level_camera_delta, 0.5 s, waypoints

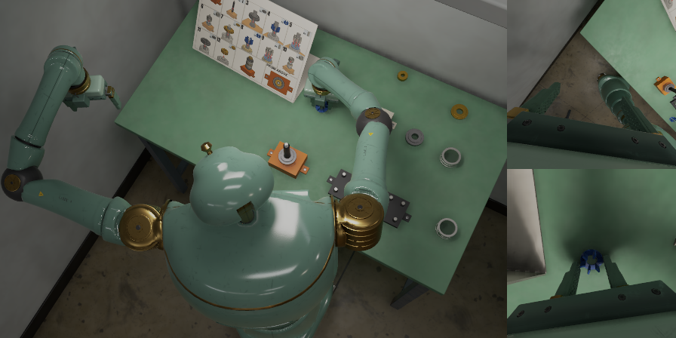R 74 1674 818, 0 100 0, 97 0 -26, 44. L -539 1298 657, 0 100 0, 100 0 0, 110. Base. Camera 2548, -9 94 34, 100 9 0

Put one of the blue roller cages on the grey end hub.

R500489499500500500488 L500500500 B500500500
